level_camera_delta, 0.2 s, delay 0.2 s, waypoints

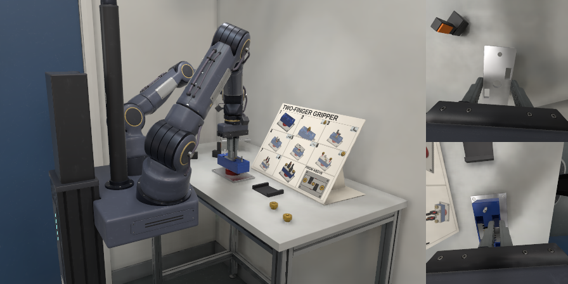R 76 381 1330, 0 100 0, -86 0 -51, 9. L 110 407 1717, 0 100 0, -13 0 99, 55. Base. Camera 1326, 0 24 97, 100 0 0

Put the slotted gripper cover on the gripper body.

R501502501499500500491 L500496500500499500490 B500500500
